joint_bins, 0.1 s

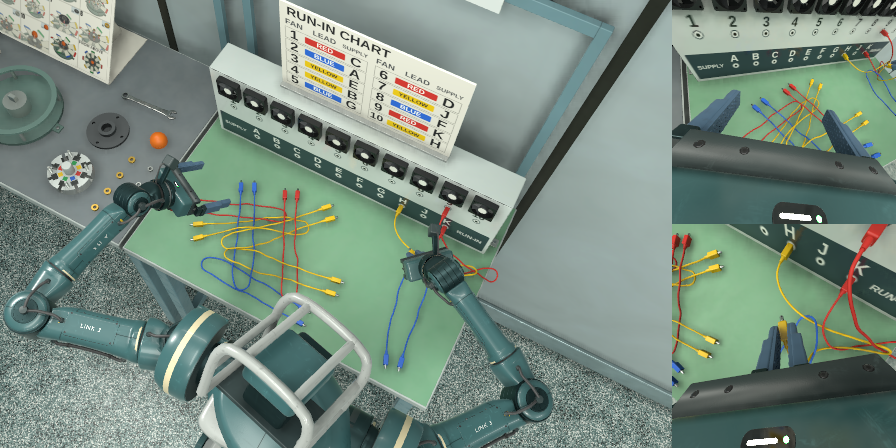R joints 76 41 -72 107 -109 69 20, 522 -78 116, 40 41 -82, 71 -71 0, 11. L joints 79 111 -74 120 -60 39 -28, 415 413 211, 75 -39 -53, -46 -89 0, 110. Torso joints 356. Base. Camera -140 -139 1593, 40 16 -90, 46 -88 4

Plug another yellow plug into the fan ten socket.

128 132 130 132 119 132 147 0 128 128 128 128 128 128 128 255 128 128 128 128
